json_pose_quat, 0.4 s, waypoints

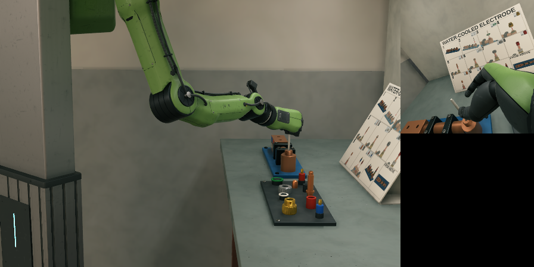R 573 -314 155, 73 44 -53, 53 -85 2, 12, tips 15 27 124, 15 67 126, 7 43 72, -10 40 66. Base. Camera -1057 -1385 560, 74 64 -22, 66 -75 1
{"arm": {"position": [0.573, -0.314, 0.155], "rotation": [0.126, -0.839, -0.246, -0.469], "gripper": 0.012, "thumb": [0.015, 0.027, 0.124], "index": [0.015, 0.067, 0.126], "middle": [0.007, 0.043, 0.072], "ring": [-0.010, 0.040, 0.066]}, "base": [0.000, 0.000, 0.000]}

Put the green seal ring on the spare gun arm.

{"arm": {"position": [0.458, -0.364, 0.081], "rotation": [0.071, -0.927, -0.275, -0.245], "gripper": 0.033, "thumb": [0.015, 0.014, 0.124], "index": [0.015, 0.079, 0.126], "middle": [0.006, 0.044, 0.074]}}
